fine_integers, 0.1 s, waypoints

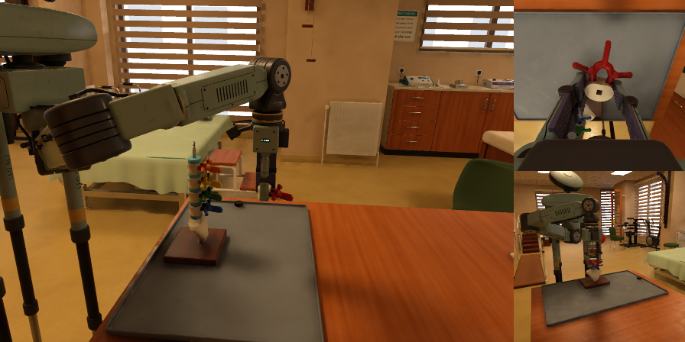R 683 87 209, 0 0 -100, 20 -98 0, 39. Base. Camera 874 -642 501, -26 91 -32, 96 29 2
68286,8697,20909,31227,3214,-1,3894,0,0,0

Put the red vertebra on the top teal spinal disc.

66318,9003,26466,31189,3247,-26,2923,-7,-50,-1
